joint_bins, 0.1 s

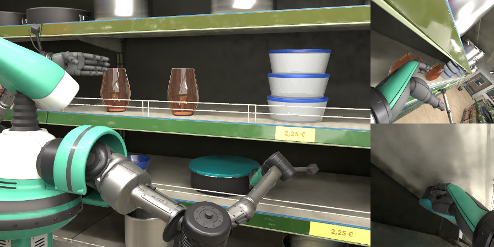R joints -31 65 50 95 -62 55 -48, 491 -518 92, 89 41 22, 17 14 -97, 0, tips 33 78 94, 29 110 121, 5 40 64, -10 38 59, -22 38 55. L joints 86 43 -25 126 94 -59 106, 305 -6 428, -26 -96 -12, -96 26 -3, 96, tips 15 12 123, 21 -106 124, 4 -106 125, -13 -107 122, -28 -104 102. Torso joints 293. Camera -651 -717 424, 91 37 -17, 38 -93 0

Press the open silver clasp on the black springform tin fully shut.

125 125 134 131 125 131 131 0 128 128 128 128 128 128 128 128 128 128 128 128 128 128 128 128 128 128 128 128 128 128 255 128 128 128 128 128 128 128 128 128 128 128 128 128 128 128 128
